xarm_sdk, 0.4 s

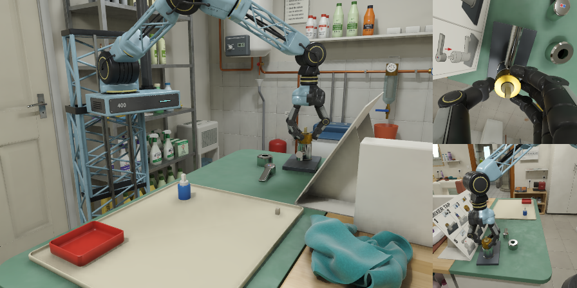R 746 373 971, 0 0 -100, -86 -52 0, 43, tips 0 -29 175, 30 17 174, 0 37 178, -30 21 176. Camera 1378 -645 1216, -72 65 -23, 68 74 -2
arm.set_servo_cartesian([745.9, 373.3, 971.5, -179.9, -0.2, -59.0])
arm.set_gripper_position(241)
arm.move_thumb(0.0, -29.1, 174.8)
arm.move_index(30.3, 17.4, 174.5)
arm.move_middle(0.0, 37.3, 178.5)
arm.move_ring(-30.3, 21.1, 175.7)

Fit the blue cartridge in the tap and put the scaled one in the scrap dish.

arm.set_servo_cartesian([743.0, 373.4, 972.4, -179.9, 0.0, -49.9])
arm.set_gripper_position(160)
arm.move_thumb(0.0, -6.1, 165.8)
arm.move_index(30.3, 15.9, 174.0)
arm.move_middle(0.0, 15.0, 173.1)
arm.move_ring(-30.3, 15.1, 173.8)
